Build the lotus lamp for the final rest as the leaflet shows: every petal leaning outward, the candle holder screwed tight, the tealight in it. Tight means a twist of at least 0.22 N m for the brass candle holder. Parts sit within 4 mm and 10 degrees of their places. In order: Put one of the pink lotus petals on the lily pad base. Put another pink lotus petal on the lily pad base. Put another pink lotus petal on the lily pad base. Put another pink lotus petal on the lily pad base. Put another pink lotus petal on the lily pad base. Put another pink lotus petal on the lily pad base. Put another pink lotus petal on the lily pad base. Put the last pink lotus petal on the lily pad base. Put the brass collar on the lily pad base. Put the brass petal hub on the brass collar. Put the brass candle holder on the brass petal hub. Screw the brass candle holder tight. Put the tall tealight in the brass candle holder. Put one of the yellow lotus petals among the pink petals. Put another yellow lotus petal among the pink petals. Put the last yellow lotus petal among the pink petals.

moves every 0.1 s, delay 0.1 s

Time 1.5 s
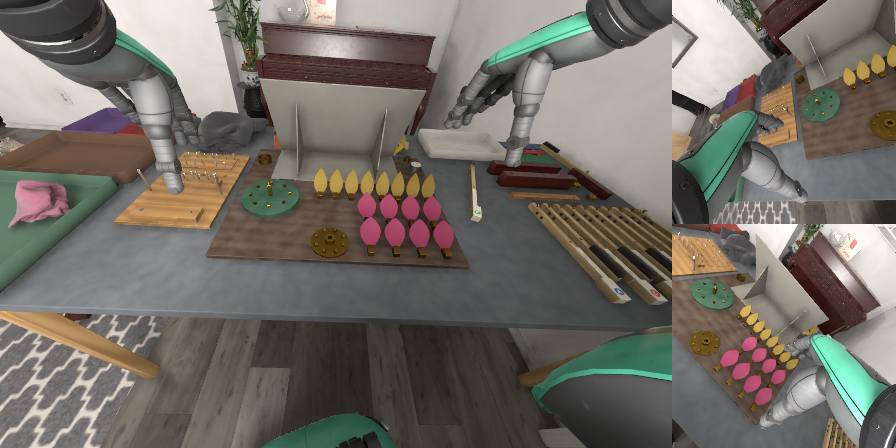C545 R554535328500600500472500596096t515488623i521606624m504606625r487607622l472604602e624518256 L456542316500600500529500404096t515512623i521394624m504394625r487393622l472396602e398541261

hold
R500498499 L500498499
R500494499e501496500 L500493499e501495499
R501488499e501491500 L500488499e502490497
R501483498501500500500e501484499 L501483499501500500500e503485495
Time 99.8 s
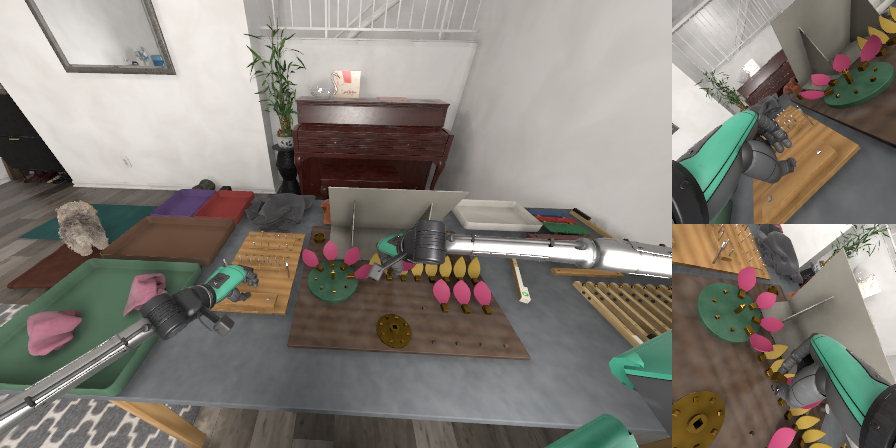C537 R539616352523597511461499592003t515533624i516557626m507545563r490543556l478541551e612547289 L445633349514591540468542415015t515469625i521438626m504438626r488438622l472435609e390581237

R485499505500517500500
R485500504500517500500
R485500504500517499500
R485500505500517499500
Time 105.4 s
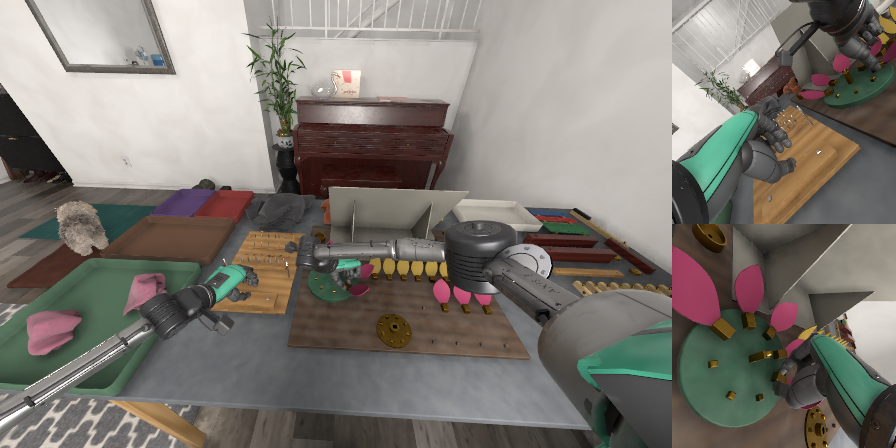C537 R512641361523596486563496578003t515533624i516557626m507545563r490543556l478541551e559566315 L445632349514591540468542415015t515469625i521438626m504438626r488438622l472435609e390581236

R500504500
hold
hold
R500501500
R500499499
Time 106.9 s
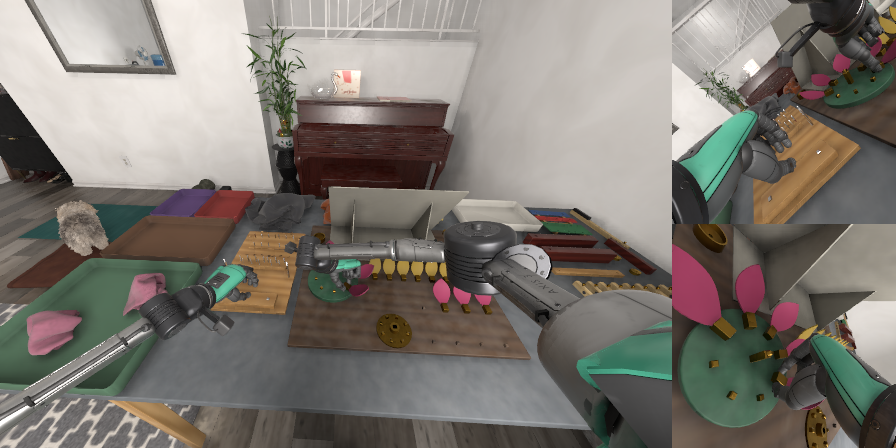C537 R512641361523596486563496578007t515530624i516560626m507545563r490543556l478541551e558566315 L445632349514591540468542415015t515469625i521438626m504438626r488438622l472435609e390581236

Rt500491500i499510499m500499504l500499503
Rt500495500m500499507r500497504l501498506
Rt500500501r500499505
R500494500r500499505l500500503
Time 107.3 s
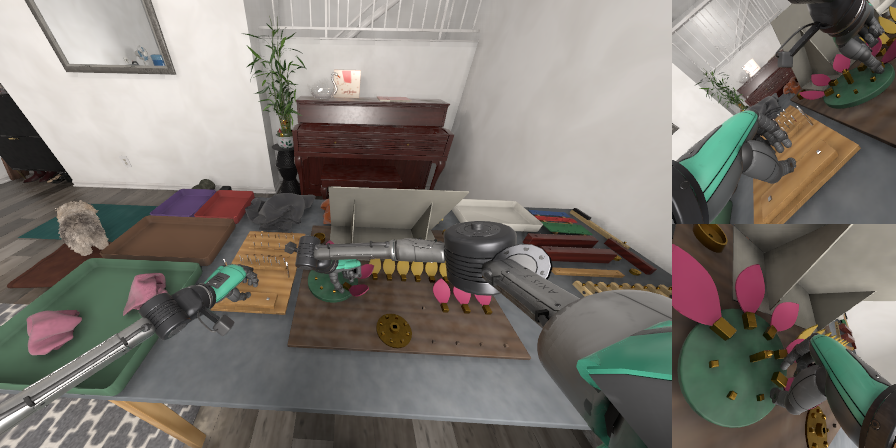C537 R512641361523596486563496578019t515522624i515570625m507543569r490540560l479540556e558566315 L445632349514591540468542415015t515469625i521438626m504438626r488438622l472435609e390581236

R500485500t500502500m499500502r500500504l500500502
R503474500500501500500m499500502l500500502
R508464498500503500500m500500502r500500501e513483504
R516461496499506500500m500500502r500500501e518481503
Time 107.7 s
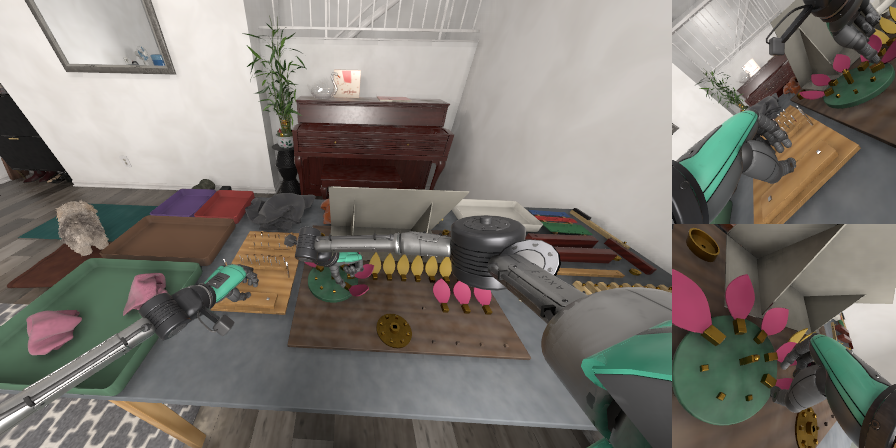C537 R513633360523596486563496577017t515524624i515570625m506543572r490540565l479540559e561564315 L445632349514591540468542415015t515469625i521438626m504438626r488438622l472435609e390581236

R523463494499509500500m500500502e522483501
R530473492499512500500e524481499
R536484491499515500500e525480498
R541493490499516500500e527479496
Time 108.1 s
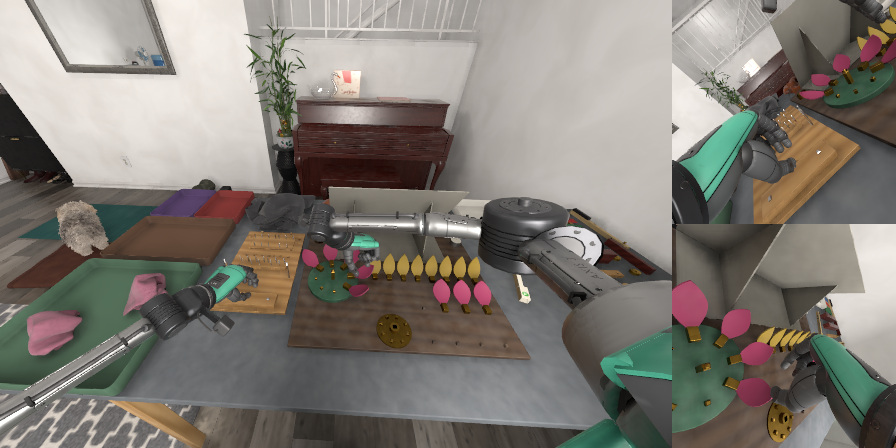C537 R525619357519596482576497565017t515524624i515570625m506543574r490540566l479540559e573554316 L445632349514591540468542415015t515469625i521438626m504438626r488438622l472435609e390581237

R545499489499517500500e528478494
R546499489499518501500e529481491
R546498489499518501500e531490488
R547498489499518500500e531497485
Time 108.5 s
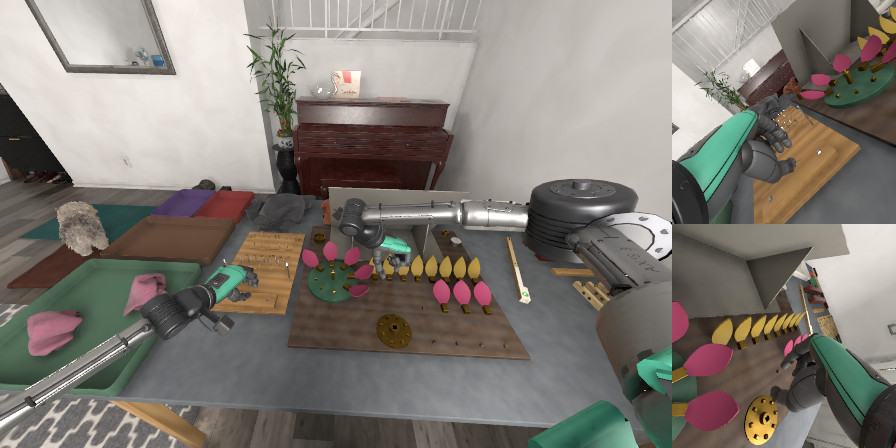C537 R544618352512597477590499543017t515524624i515570625m506543574r490540566l479540559e586546312 L445632349514591540468542415015t515469625i521438626m504438626r488438622l472435609e390581237

R547499490499518500500e530499483
R546500490500518500500
R545502489500518500500
R542507491500516500500
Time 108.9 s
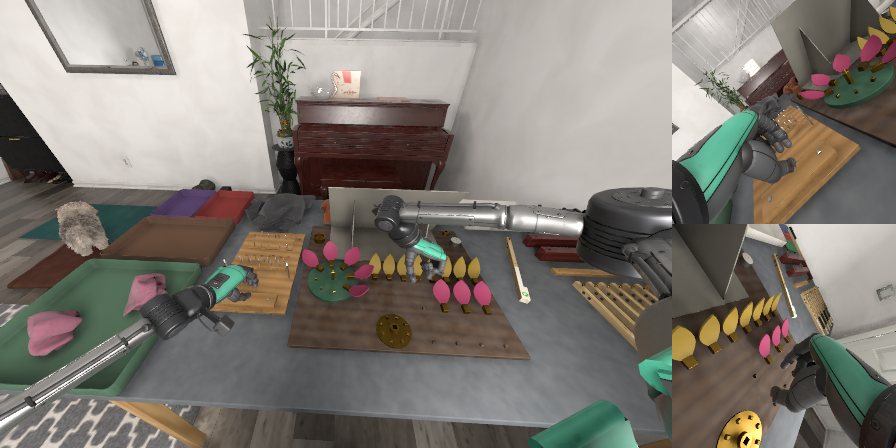C537 R564619347505597475598499517017t515524624i515570625m506543574r490540566l479540559e599547303 L445633349514591540468542415015t515469625i521438626m504438626r488438622l472435609e390581237

R539517493499514500500
R534527494499513500500
R529532495500512500500
R521536495501508500500
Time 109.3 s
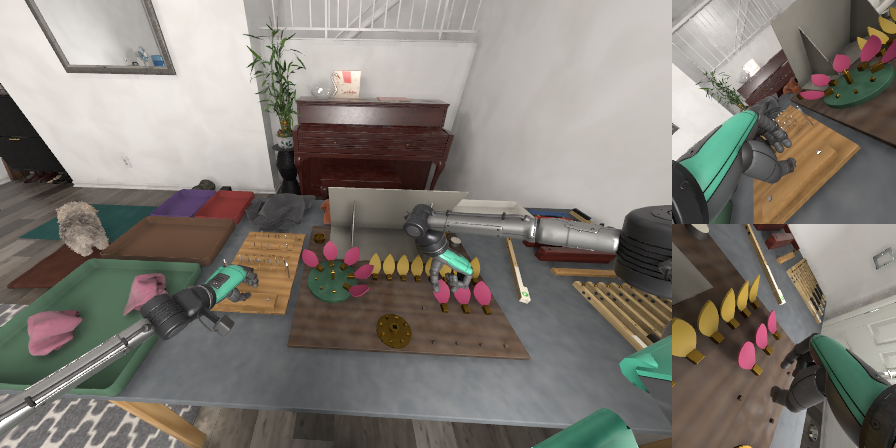C537 R577627345500596473600500499017t515524624i515570625m506543574r490540566l479540559e604548299 L445633349514591540468542415015t515469625i521438626m504438626r488438622l472435609e390581237

R511540497e495509503
R504535498
R501523499500500500500
R500512500
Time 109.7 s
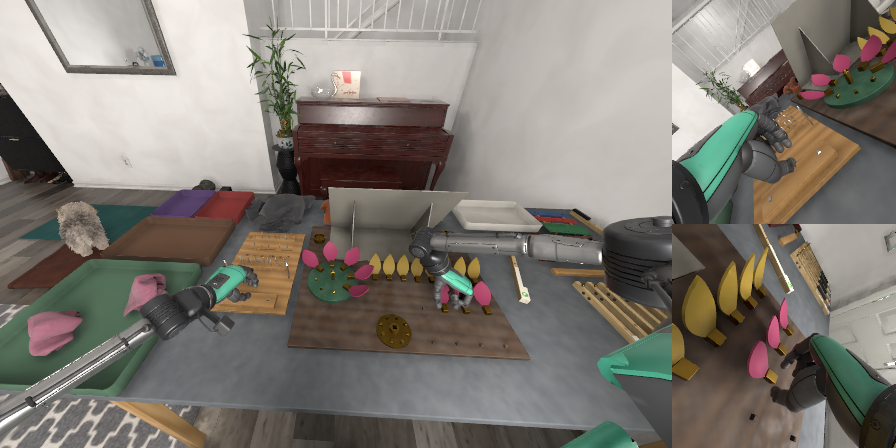C537 R582643343499596474600500495017t515524624i515570625m506543574r490540566l479540559e602553299 L445633349514591540468542415015t515469625i521438626m504438626r488438622l472435609e390581237

R499504500
hold
hold
hold
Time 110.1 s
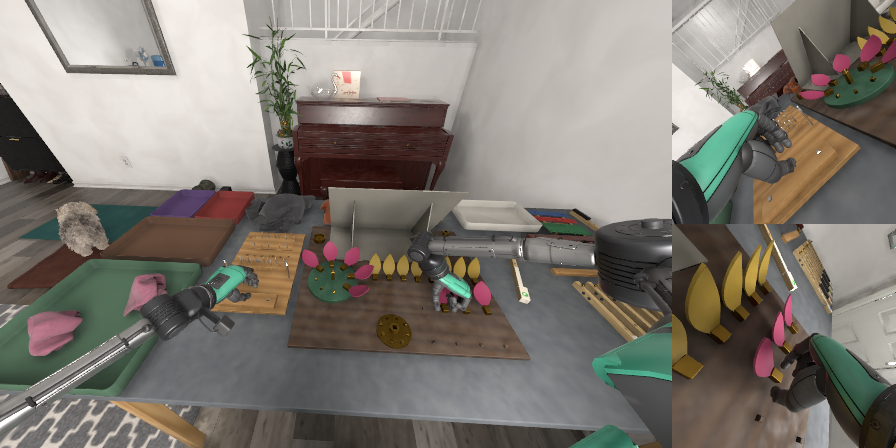C537 R582645343499596474600500495017t515524624i515570625m506543574r490540566l479540559e601554300 L445633349514591540468542415015t515469625i521438626m504438626r488438622l472435609e390582237

R500502502
R501503503
hold
hold
R500500500
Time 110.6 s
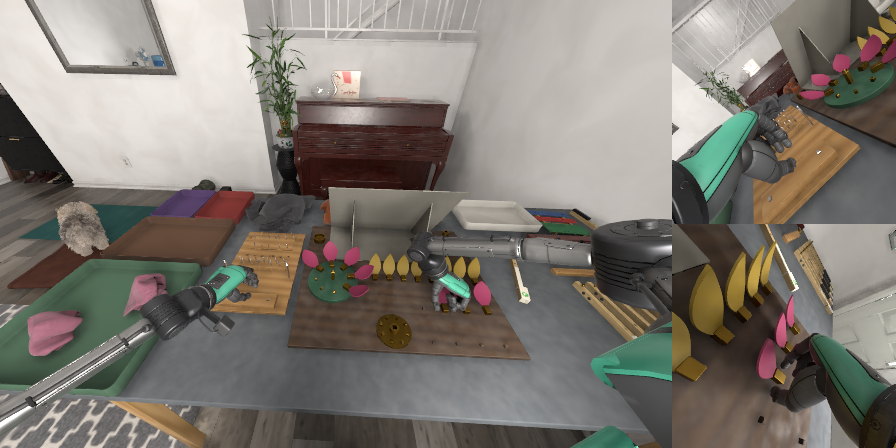C537 R582646344499596474600500495017t515524624i515570625m506543574r490540566l479540559e601555301 L445633349514591540468542415015t515469625i521438626m504438626r488438622l472435609e390582237

hold
Rt500502500i500497500
Rt500504500i500495500
Rt500504500i500495500
Rt500504500i500495500
Rt500504500i500495500
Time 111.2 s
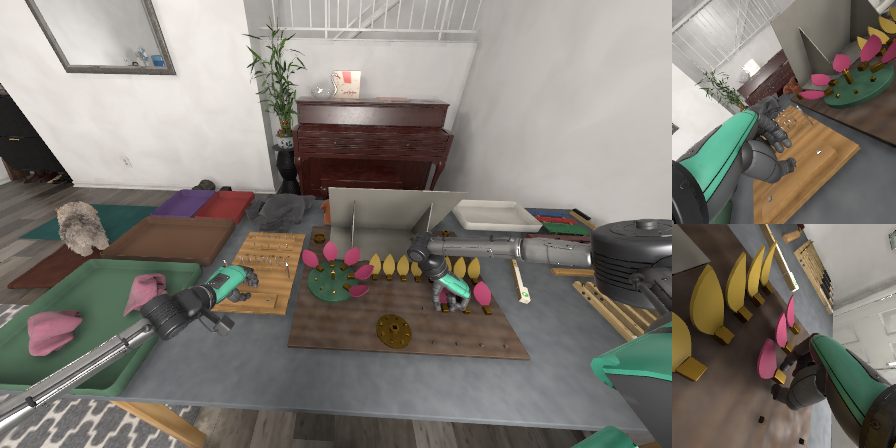C537 R582646344499596474600500495011t515528624i515566625m506543574r490540566l479540559e601555301 L445633349514591540468542415015t515469625i521438626m504438626r488438622l472435609e390582237

Ri500495500
Rt500503500i501495500
Rt500504500i501494500
Ri501494500
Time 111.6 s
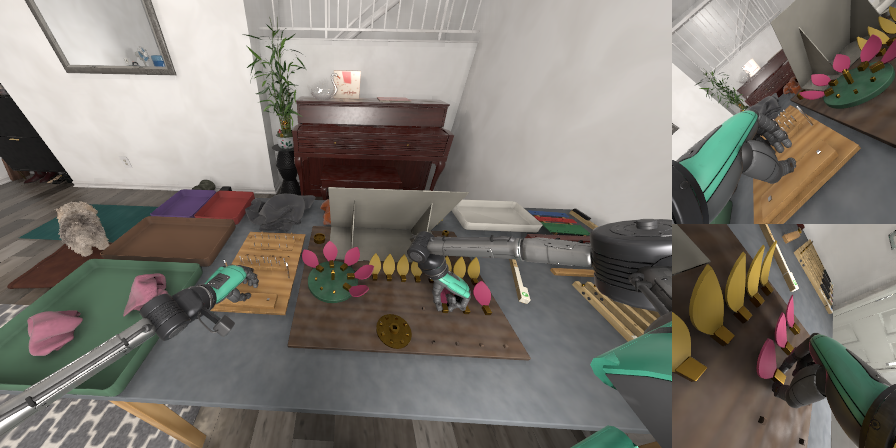C537 R582646344499596474600500495005t515532624i516561626m506543574r490540566l479540559e601555301 L445633349514591540468542415015t515469625i521438626m504438626r488438622l472435609e390582237

Rt500502499i500496498
Rt501510497i502489496m500500498r500500498l500500499
Rt501517494i503482493m500500497r500500497l500500497
Rt501513496i502486495m500500497l501500497
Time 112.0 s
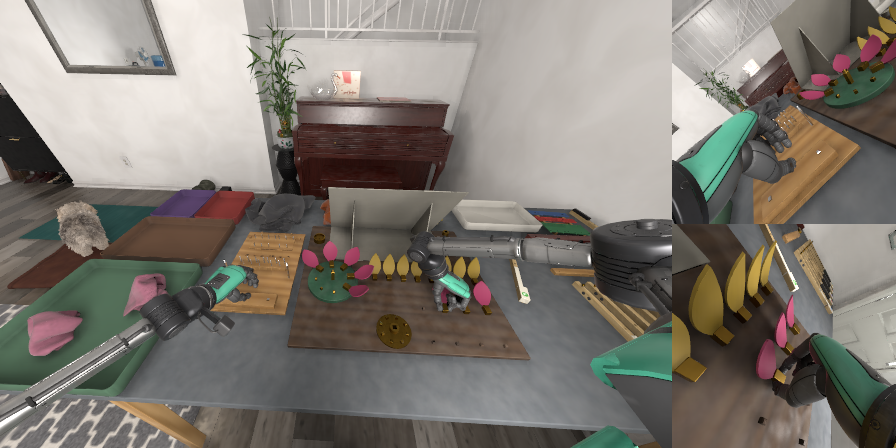C537 R582646344499596474600500495002t515533624i516559625m506543573r490540565l478540559e601555300 L445633349514591540468542415015t515469625i521438626m504438626r488438622l472435609e390582237

Rt501510497i502489496m500500497r500500497
Rt500507498i501492497m500500497r500500497l501501498
Rm500500497l500500498
Rm500500497r500500497l500500498
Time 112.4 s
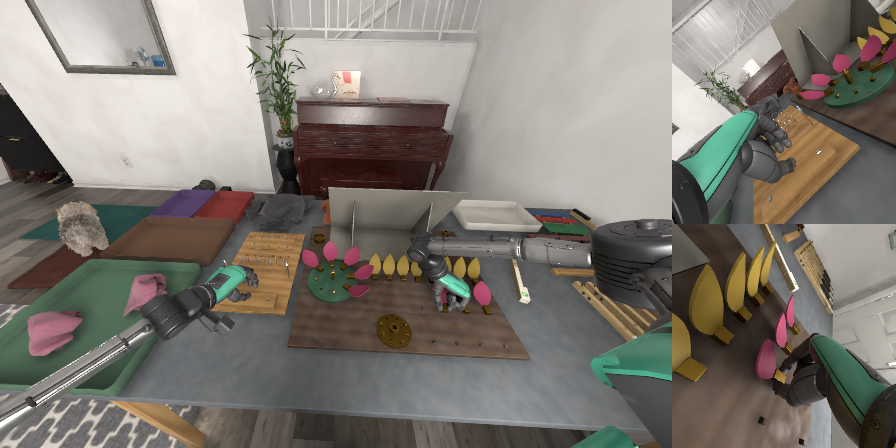C537 R582646344499596474600500495002t515533624i516559625m506544569r490540561l479540555e601555301 L445633349514591540468542415015t515469625i521438626m504438626r488438622l472435609e390582237

R500498499t501507498m500500497l500500498
R500489499m500500497r500501497l500501498
R499478499
R498466500m500500497l500501498
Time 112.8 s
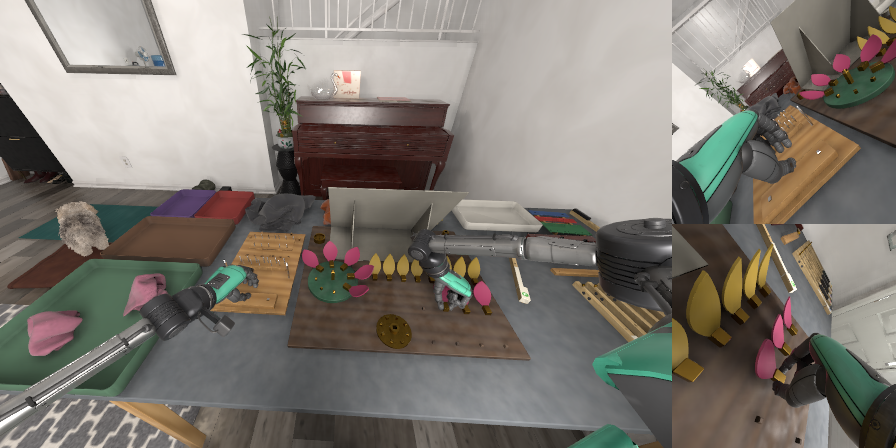C537 R582643344499596474600500495003t515533624i516559625m506544566r491541558l479541553e601554300 L445633349514591540468542415015t515469625i521438626m504438626r488438622l472435609e390582236

R495459502500499500500m500501498r499501499
R485460504500493500500t501509497i502490497l500501499
R475465506499486500500t501511496i502488496m500501499r499501499
R468468507499483499500t501513496i502487495r500501499e491489510
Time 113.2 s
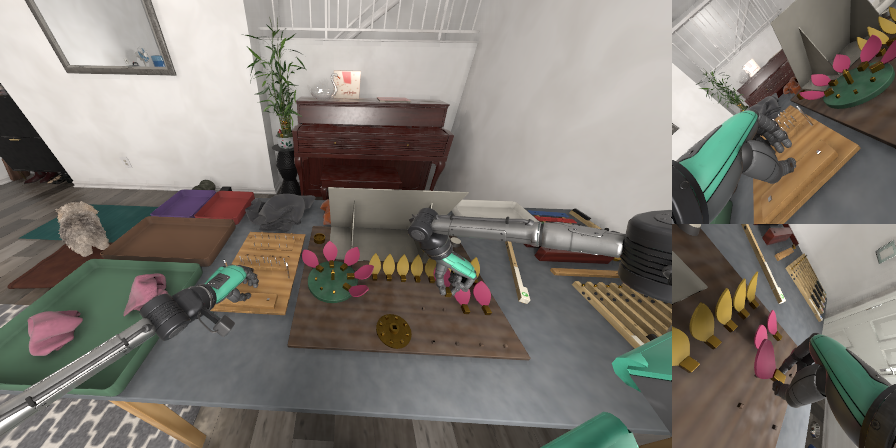C537 R576625346501597474600500505003t515533624i516558625m506545563r490542557l478542551e604548299 L445633349514591540468542415015t515469625i521438626m504438626r488438622l472435609e390581237

R464472506500483499500t501511497i502489496
R464481506500483500500t500508498i501492497r500501499
R466490506500483500500i501492498
R466496507500483500500
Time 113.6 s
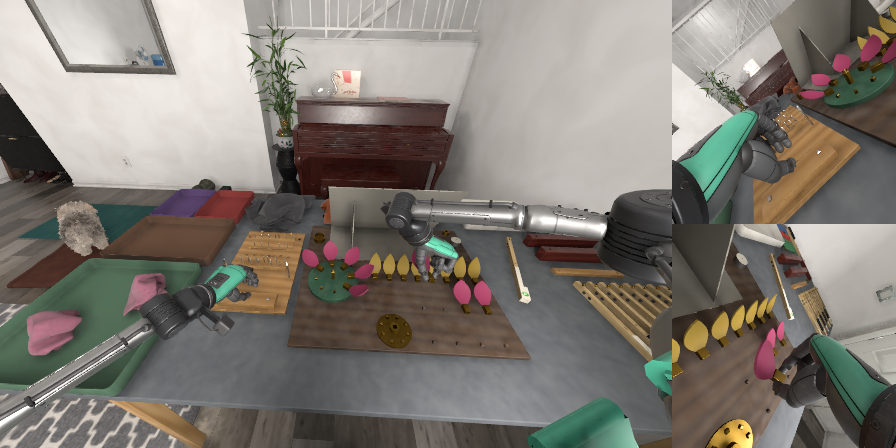C537 R561616348509596475595499531003t515533624i516558625m506545563r490543556l478542551e598545304 L445632349514591540468542415015t515469625i521438626m504438626r488438622l472435609e390581236

R465499508500483500500t501508498
R467500509500483500500
R469500510500483500500e482497511
R469499509500483500500e482496510
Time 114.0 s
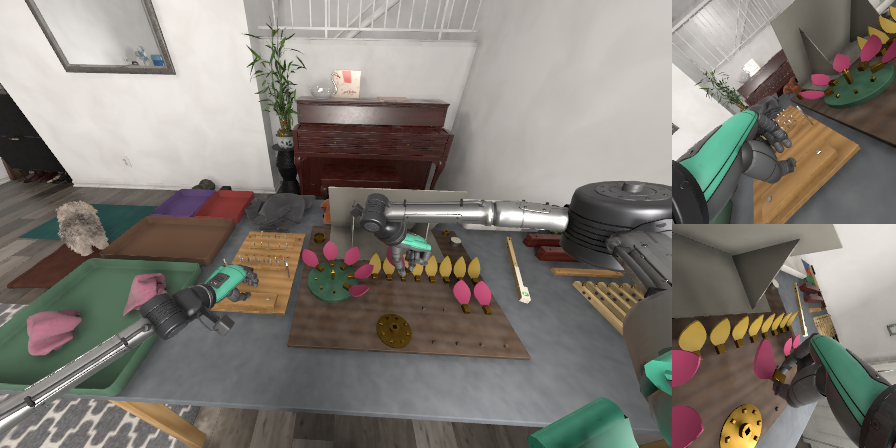C537 R548615352515596477586499551003t515533624i516558626m506545563r490543556l478542551e592546308 L445632349514591540468542415015t515469625i521438626m504438626r488438622l472435609e390581236

R468498508501483500500t501509498i502490497e482497509
R467499507500483501500t501508498i501492497e482499509
R467501507500483501500t501509497i501491496e482499508
R467502507500483500500t501508497i501492497
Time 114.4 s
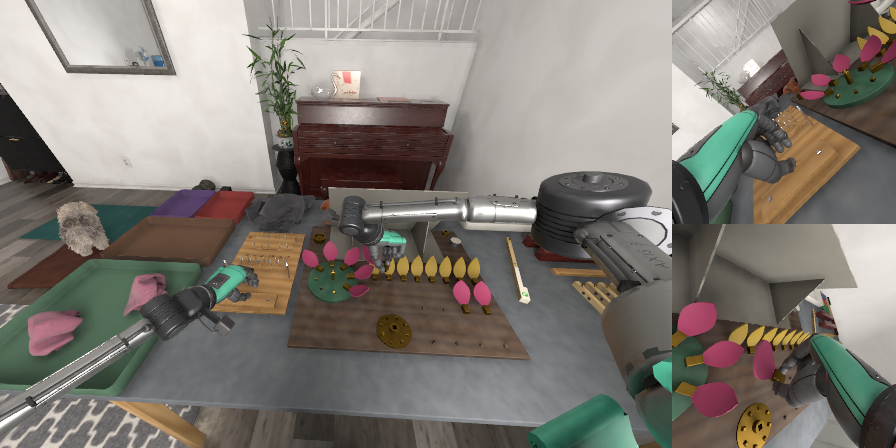C537 R534615356520596482570499572003t515533624i516558625m506545563r490543556l478542551e583544313 L445633349514591540468542415015t515469625i521438626m504438626r488438622l472435609e390581237

R467500508501483500500t501509497i501491497
R467501507501483500500t501511497i502489497
R466500507501482501500t501513496i502487495
R466499507500482501500t502515495i503485494
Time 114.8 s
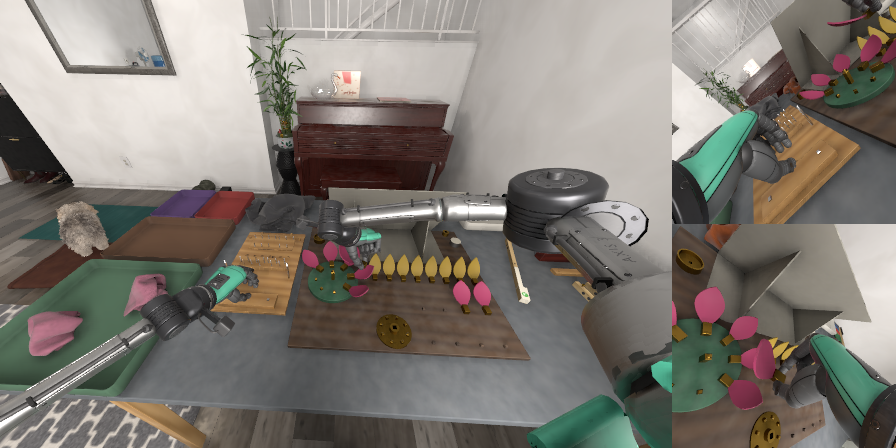C537 R518616360524596489546499589003t515533624i516558625m506545563r490543556l478542551e573545317 L445633349514591540468542415015t515469625i521438626m504438626r488438622l472435609e390582237

R466499507500483500500t502517494i503483493e481497505
R466500507501483500500t502519494i503482493e481497504
R468503507501483501500e483500503
R468508508500483501500e483503502
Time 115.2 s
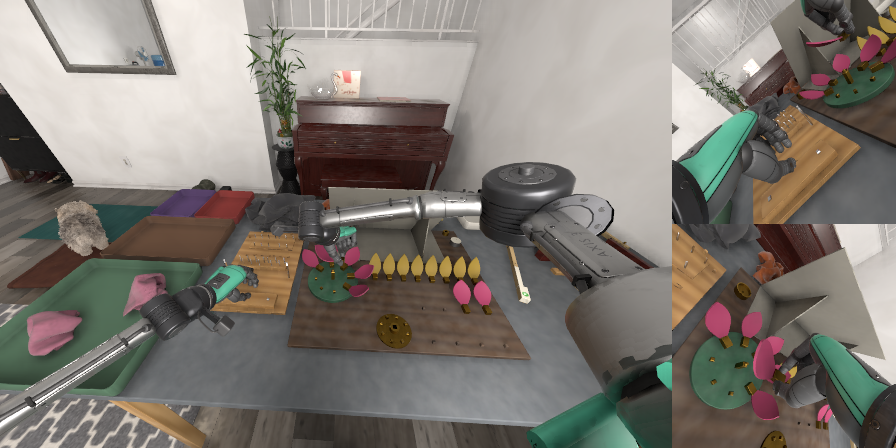C537 R505616363527596495524499597002t515534624i516558625m506545563r490543556l478542551e566545318 L445633349514591540468542415015t515469625i521438626m504438626r488438622l472435609e390582236

R469517508500483500500e482508502
R470523507501483501500e482511501
R473528505501484501500e484513500
R482531503501489501500e486515499
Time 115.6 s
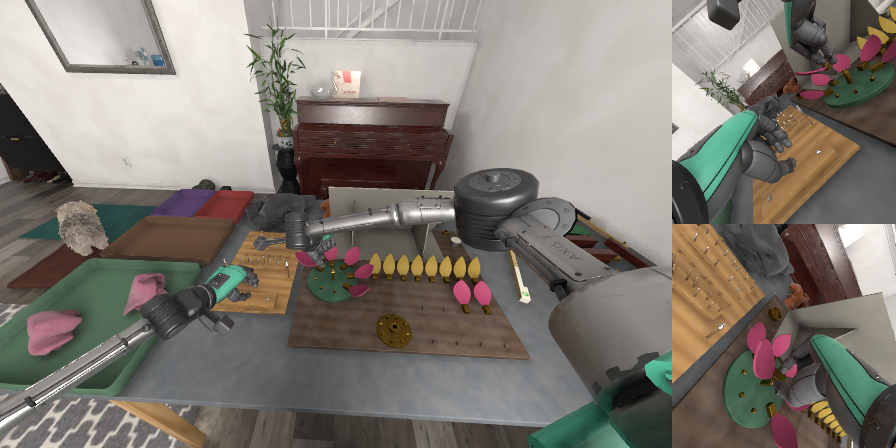C537 R490626367527596502496499600002t515534624i516558625m506545563r490543556l478542551e556548319 L445633349514591540468542415015t515469625i521438626m504438626r488438622l472435609e390581236

R491535501500495501500e489518498
R497527501
R500518500
R500508500501500500500
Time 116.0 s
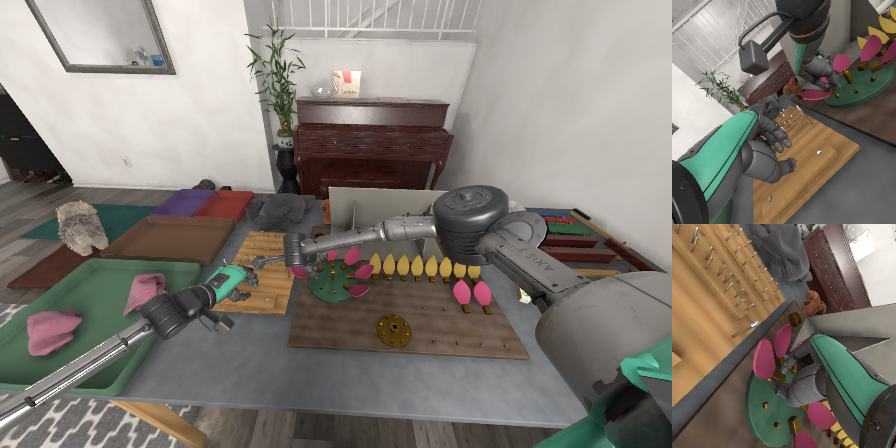C537 R488637368526596503492499600002t515534624i516558625m506545563r490543556l478542551e552555318 L445633349514591540468542415015t515469625i521438626m504438626r488438622l472435609e390581236

Rt501512496i502487495
Rt501507498i501492497
hold
R501500500500500501500
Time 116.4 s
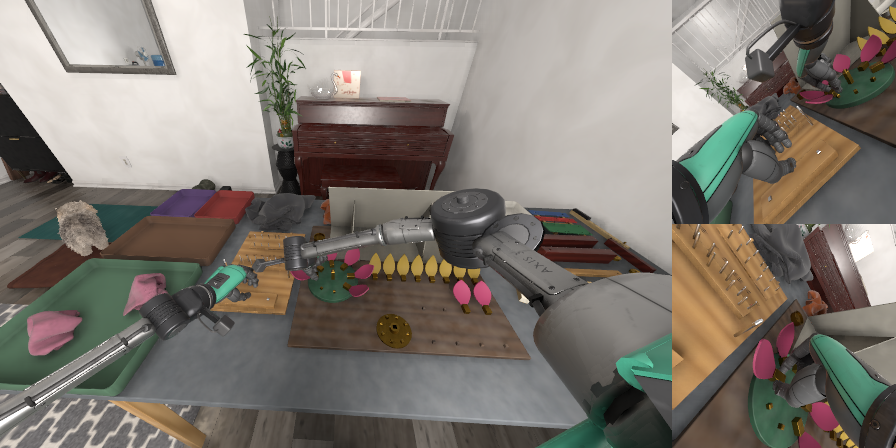C537 R488638368527596504492498600003t515534624i516559625m506545563r490543556l478542551e552555318 L445633349514591540468542415015t515469625i521438626m504438626r488438622l472435609e390581237

R501500500500501503500
R500501500500501504500
R500501500500501505500
R501500500500501505500
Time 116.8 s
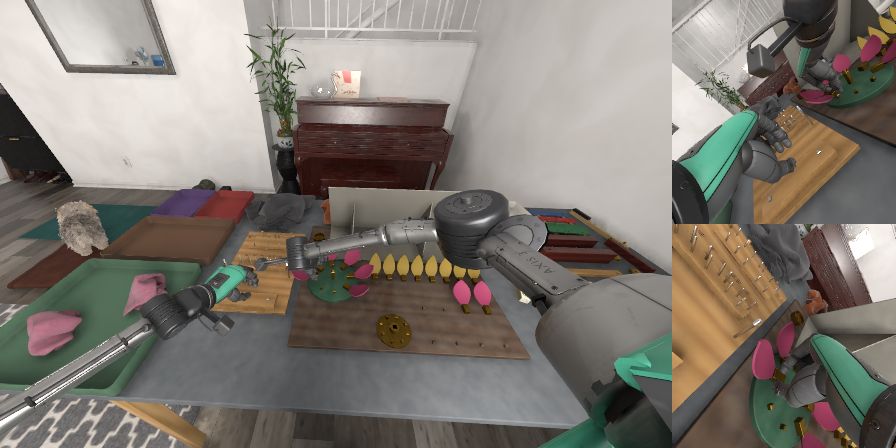C537 R488638368522597504493498600003t515533624i516559625m506545563r490543556l478542551e553555318 L445633349514591540468542415015t515469625i521438626m504438626r488438622l472435609e390581236

R501499500500501503500
hold
R500500500
hold
hold
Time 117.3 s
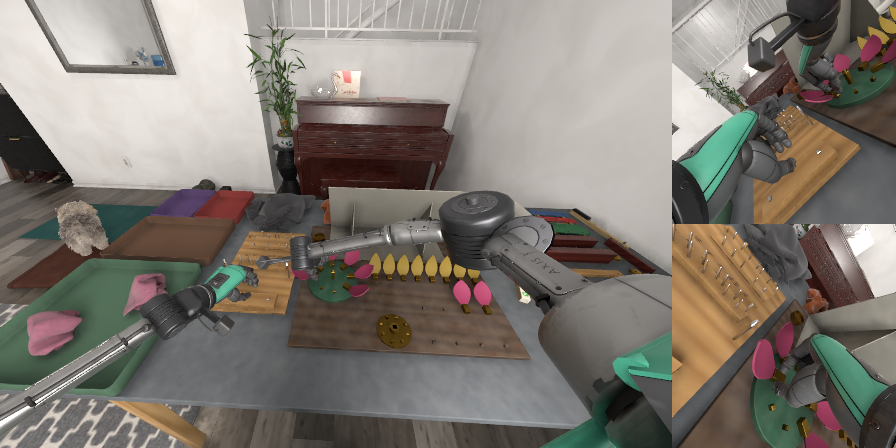C537 R488639368519598503494498600003t515533624i516559625m506545563r490543556l478542551e555556318 L445633349514591540468542415015t515469625i521438626m504438626r488438622l472435609e390581236

R500500500
R500502500
R500503499
R500503499
R500503500
